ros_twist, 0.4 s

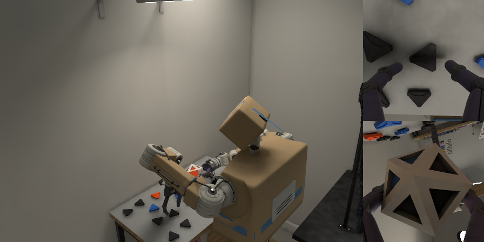R 438 -78 123, 9 100 -1, -95 9 28, 87, tips 0 -53 145, 0 51 146. L 399 133 43, -1 2 -100, 5 -100 -2, 65, tips 0 41 146, 0 -41 146. Base. Camera -529 935 1020, 67 -64 -38, -71 -70 -5

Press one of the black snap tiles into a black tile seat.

right_twist: {linear: {x: 0.000, y: 0.000, z: 0.000}, angular: {x: 0.00, y: 0.00, z: 0.00}}
right_gripper: {position: 0.072}
right_thumb: {thumb_x: 0.000, thumb_y: 0.000, thumb_z: 0.000}
right_index: {index_x: 0.000, index_y: 0.000, index_z: 0.000}
left_twist: {linear: {x: 0.000, y: 0.002, z: -0.018}, angular: {x: -0.01, y: -0.01, z: 0.02}}
left_gripper: {position: 0.059}
left_thumb: {thumb_x: 0.000, thumb_y: -0.013, thumb_z: 0.000}
left_index: {index_x: 0.000, index_y: 0.014, index_z: 0.000}
cmd_vel: {linear: {x: 0.000, y: 0.000}, angular: {z: 0.000}}
